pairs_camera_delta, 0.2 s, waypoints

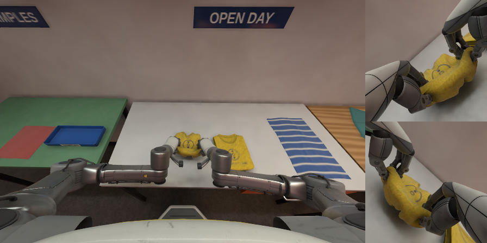R 106 172 730, -4 51 86, -24 -84 49, 3, tips 17 41 133, 25 60 135, 6 62 135, -12 56 132. L -37 165 735, 5 51 86, -27 83 -48, 4, tips 18 -45 132, 25 -65 136, 7 -64 135, -11 -59 131. Base. Head 0 50. Camera 1562, 0 -64 -77

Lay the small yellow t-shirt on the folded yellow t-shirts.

R: position x=+0 y=-23 z=-12 rotation rx=-1.0 ry=+0.5 rz=+0.0 grip=-3 thumb thumb_x=+3 thumb_y=+25 thumb_z=-11 index index_x=-3 index_y=-16 index_z=-7 middle middle_x=+0 middle_y=-8 middle_z=-4 ring ring_x=+0 ring_y=-1 ring_z=+0 | L: position x=-1 y=-21 z=-13 rotation rx=-1.1 ry=-0.7 rz=-0.1 grip=-4 thumb thumb_x=+2 thumb_y=-21 thumb_z=-9 index index_x=-2 index_y=+18 index_z=-7 middle middle_x=-1 middle_y=+8 middle_z=-3 ring ring_x=+0 ring_y=+1 ring_z=+0 | base forward=+0 left=+0 turn_left=+0.0
